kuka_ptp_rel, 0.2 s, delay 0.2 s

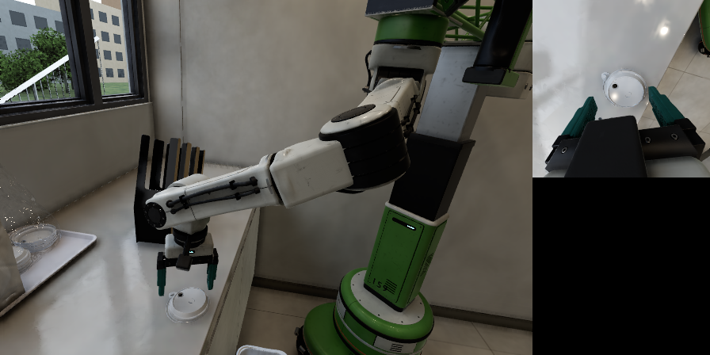R joints -29 82 117 85 -81 -60 48, 806 -123 56, 7 -3 -100, -94 32 -7, 94. Torso joints 562. Camera 980 326 512, -60 -71 -37, -78 61 9

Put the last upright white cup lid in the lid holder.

; hold
